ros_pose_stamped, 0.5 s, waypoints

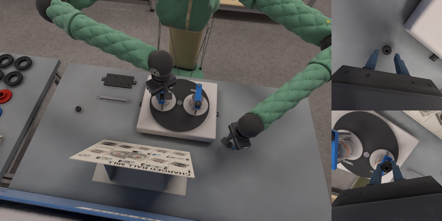R 728 63 201, 0 0 -100, 74 -67 0, 27. L 787 422 47, 0 0 -100, -88 -47 0, 44. Base. Camera 1129 196 903, -43 -12 -89, -28 96 0
right_pose: {position: {x: 0.7282, y: 0.0633, z: 0.2007}, orientation: {x: -0.914, y: -0.405, z: 0.000, w: 0.001}}
right_gripper: {position: 0.0269}
left_pose: {position: {x: 0.7868, y: 0.4218, z: 0.0473}, orientation: {x: 0.858, y: -0.514, z: -0.002, w: 0.001}}
left_gripper: {position: 0.0437}
base: {forward: 0.0000, left: 0.0000, turn_left: 0.000}

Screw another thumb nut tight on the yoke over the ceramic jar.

right_pose: {position: {x: 0.7282, y: 0.0629, z: 0.1817}, orientation: {x: -0.914, y: -0.405, z: 0.000, w: 0.001}}
right_gripper: {position: 0.0001}
left_pose: {position: {x: 0.7870, y: 0.4220, z: 0.0471}, orientation: {x: 0.857, y: -0.515, z: -0.002, w: 0.001}}
